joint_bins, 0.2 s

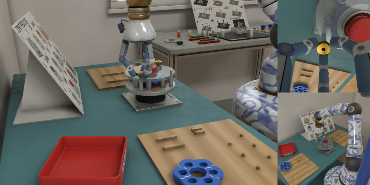R joints 55 29 55 102 -27 62 -158, 490 -100 115, 0 0 -100, -97 23 0, 25, tips 0 -20 147, 18 10 147, -18 10 147. Torso joints 461. Base. Camera 758 666 361, -30 -88 -36, -94 33 -3

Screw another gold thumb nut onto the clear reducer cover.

128 128 128 128 128 128 128 13 128 132 126 124 126 126 132 126 125 128 128 128 128
